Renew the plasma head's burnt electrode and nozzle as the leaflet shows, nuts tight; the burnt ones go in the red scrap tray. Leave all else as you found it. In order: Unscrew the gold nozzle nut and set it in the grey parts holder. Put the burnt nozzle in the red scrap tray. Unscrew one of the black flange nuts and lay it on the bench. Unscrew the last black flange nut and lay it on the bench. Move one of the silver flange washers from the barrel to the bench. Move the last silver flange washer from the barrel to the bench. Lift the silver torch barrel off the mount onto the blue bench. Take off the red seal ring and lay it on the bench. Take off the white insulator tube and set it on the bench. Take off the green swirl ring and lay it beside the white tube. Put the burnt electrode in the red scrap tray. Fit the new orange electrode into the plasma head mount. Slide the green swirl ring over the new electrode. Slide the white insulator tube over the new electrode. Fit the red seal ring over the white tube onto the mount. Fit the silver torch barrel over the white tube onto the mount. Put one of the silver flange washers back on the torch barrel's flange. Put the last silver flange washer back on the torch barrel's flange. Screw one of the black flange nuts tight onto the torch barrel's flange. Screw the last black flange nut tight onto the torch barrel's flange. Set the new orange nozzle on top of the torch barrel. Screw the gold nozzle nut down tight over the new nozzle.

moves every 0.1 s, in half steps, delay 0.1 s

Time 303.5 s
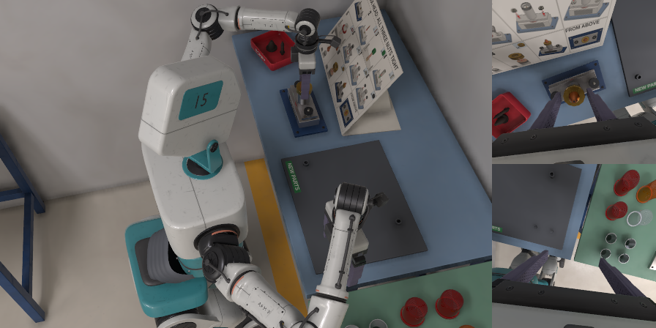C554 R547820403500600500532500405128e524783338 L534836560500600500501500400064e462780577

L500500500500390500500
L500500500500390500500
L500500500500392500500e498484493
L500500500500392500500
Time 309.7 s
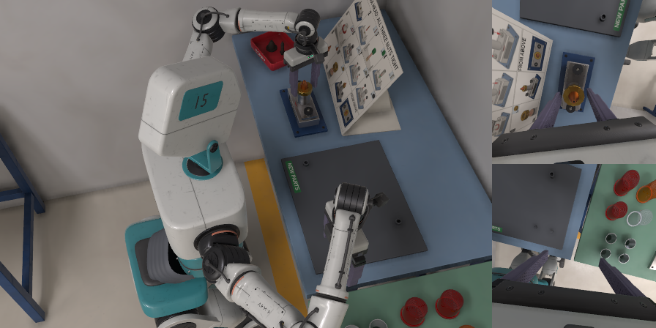C554 R547820403500600500532500405128e524783338 L534837560500600500419500441064e462783578

L500500500500390500500
L500500500500390500500e495488496
L500500500500390500500
L500500500500390500500
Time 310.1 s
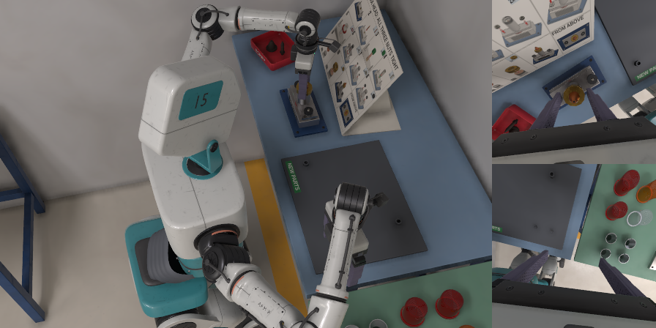C554 R547820403500600500532500405128e524783338 L534836560500600500480500402064e462780577

L500500500500390500500
L500500500500390500500e495484493
L500500500500392500500
L500498500500392500500
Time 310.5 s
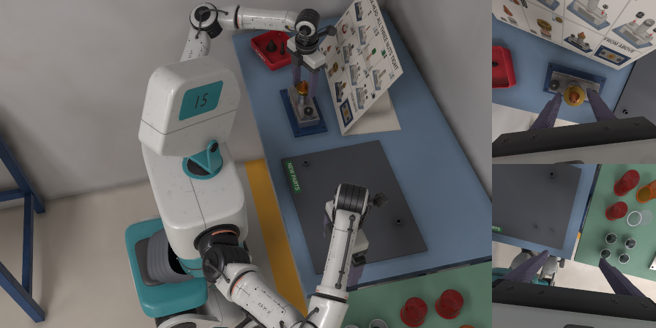C554 R547820403500600500532500405128e524783338 L534837560500600500559500419064e461778577

L500500500500390500500
L500500500500390500500e498484493
L500500500502390501500
L500500500502394501500
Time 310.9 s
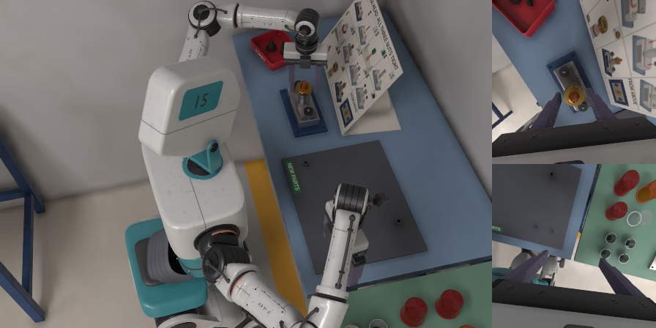C554 R547820403500600500532500405128e524783338 L534836560500600500600500500064e460775575

L500500500500412500500
L500500500500434500460
L500500500500464500460
L500500500500488500460
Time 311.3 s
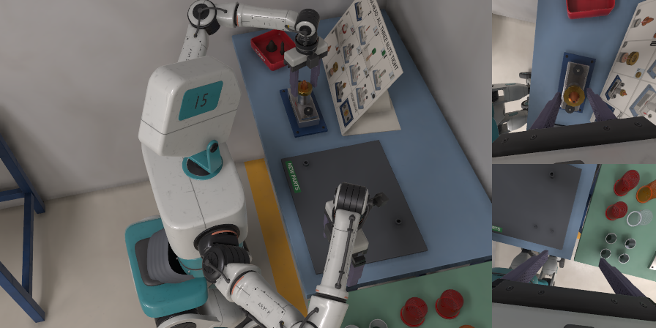C554 R547820403500600500532500405128e524783338 L534836560500600500583500556064e460773574

L500500500
L500500500500500500460
L500500500500500500490
L500500500500508500490
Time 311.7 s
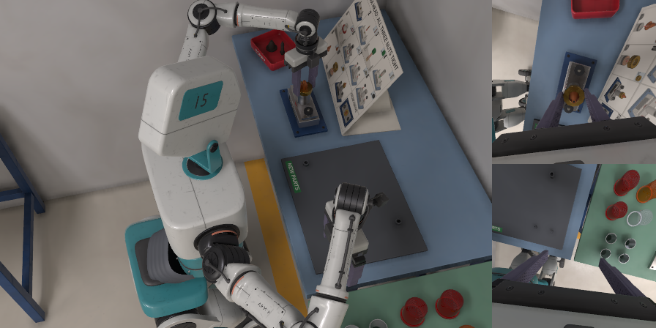C554 R547820403500600500532500405128e524783338 L534836560500600500582500558050e460773574

L500500500500546500490e500500500
L500500500500588500500
L500500500500606500500
L500500500500610500500
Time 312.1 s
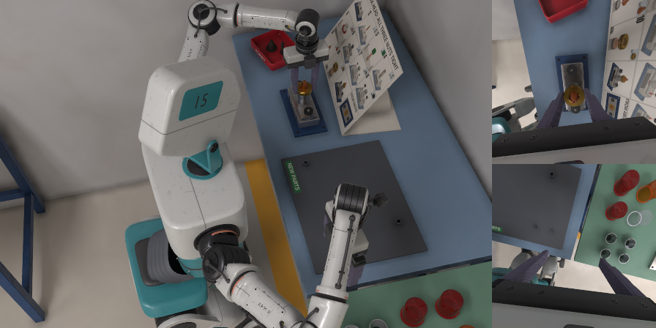C554 R547820403500600500532500405128e524783338 L534837560500600500599500517050e460774575

L500500500500610500500
L500500500500610500500e502508504
L500500500500610500500
L500500500500610500500
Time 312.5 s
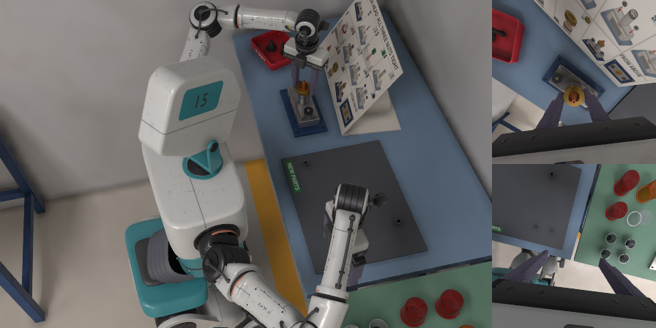C554 R547820403500600500532500405128e524783338 L534837560500600500579500438050e461777576

L500500500500610500500
L500500500500610500500e500508503
L500500500500610500500
L500500500500610500500
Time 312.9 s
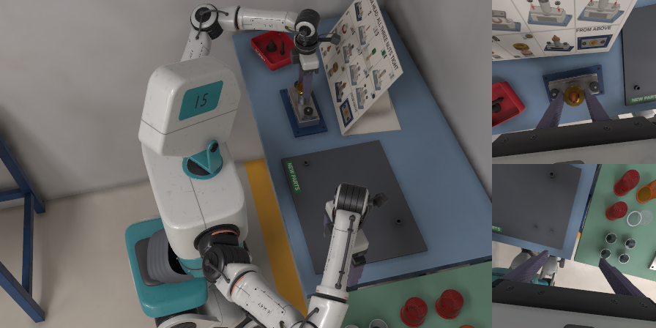C554 R547820403500600500532500405128e524783338 L534837560500600500507500400050e462779577

L500500500500610500500
L500500500500610500500e500508503
L500500500500608500500
L500500500500608500500
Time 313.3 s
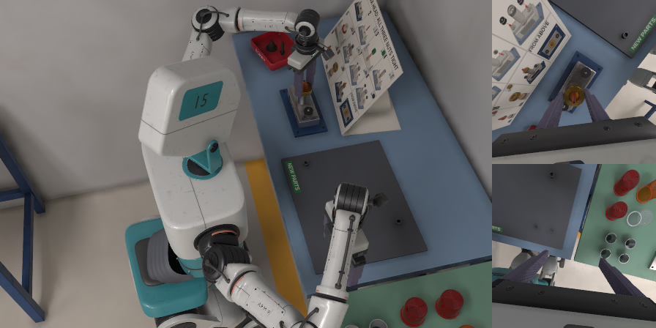C554 R547820403500600500532500405128e524783338 L534837560500600500431500428050e462782578

L500500500500610500500
L500500500500610500500e502506501
L500500500500610500500
L500500500500610500500
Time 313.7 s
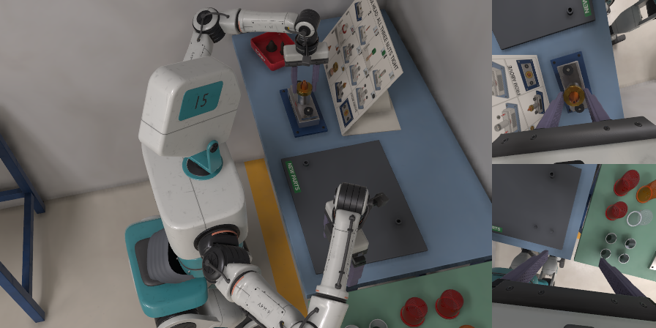C554 R547820403500600500532500405128e524783338 L534837560500600500400500502050e463784579

L500500500500610500500e502504501
L500500500500608500500
L500500500500594500500
L500500500500574500500
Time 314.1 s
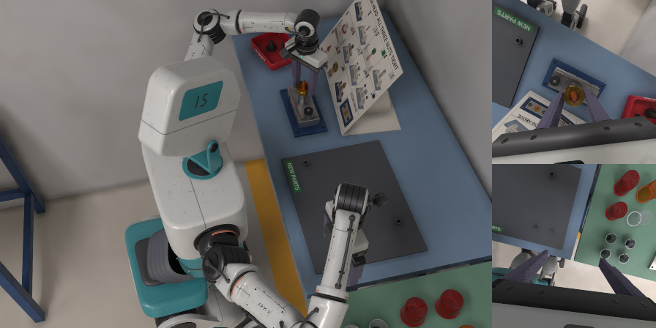C554 R547820403500600500532500405128e524783338 L534837560500600500432500574050e463786579

L500500500500544500500
L500500500500520500500
hold
hold
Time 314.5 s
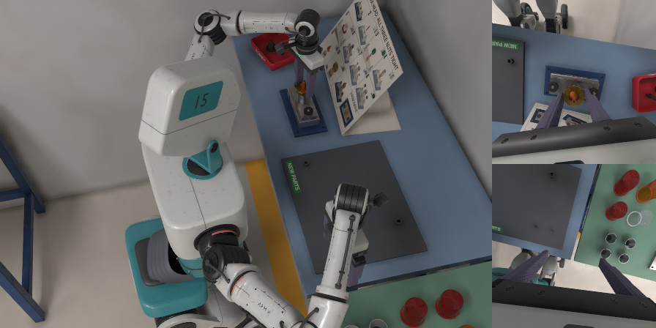C554 R547820403500600500532500405128e524783338 L534837560500600500452500588050e463787579

L498500499500508500514
hold
hold
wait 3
L502482501
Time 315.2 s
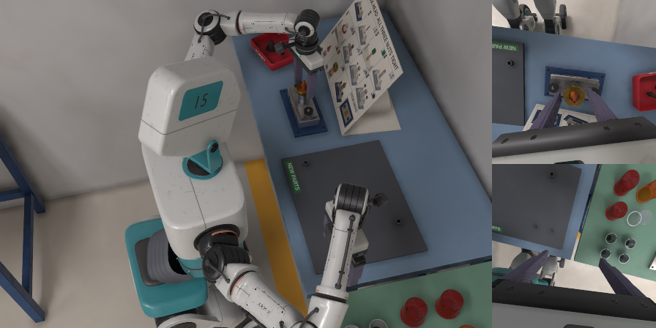C554 R547820403500600500532500405128e524783338 L534837560500600500454500589064e463787579

L502452501
L493424499
L480408496e493452484
L458410491e469440485
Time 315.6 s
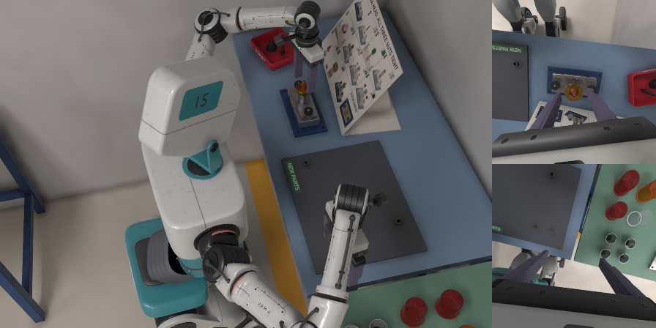C554 R547820403500600500532500405128e524783338 L534830560500600500455500589064e464783578

L436426486e446444490
L432446485e440458495
L443462487e451470496
L462478492e470482496
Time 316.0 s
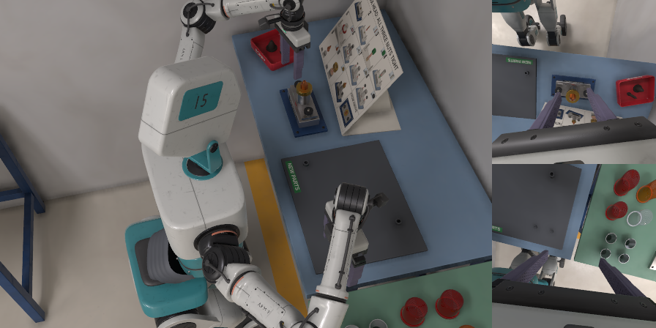C554 R547820403500600500532500405128e524783338 L522811558501600500455500589064e454772575

L484490497
hold
hold
hold
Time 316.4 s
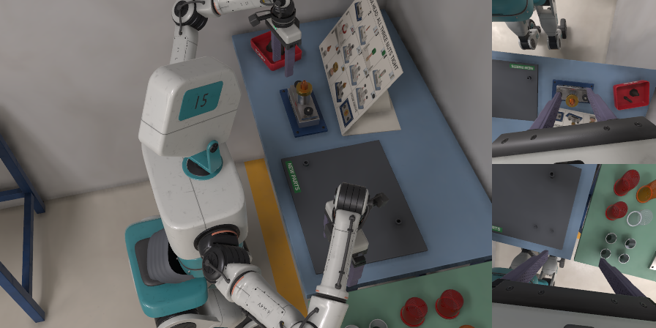C554 R547820403500600500532500405128e524783338 L517808557500600500455500589064e450770575

hold
hold
hold
hold
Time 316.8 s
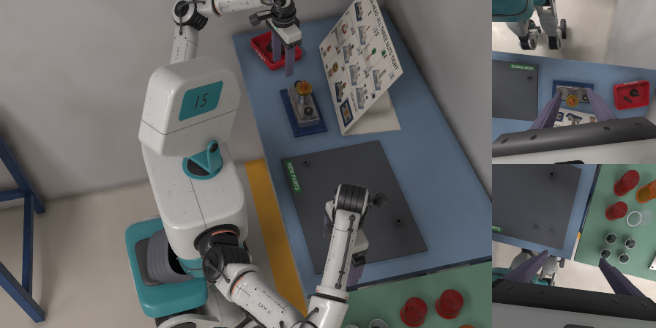C554 R547820403500600500532500405128e524783338 L517808557500600500455500589064e450770575

hold
hold
hold
hold
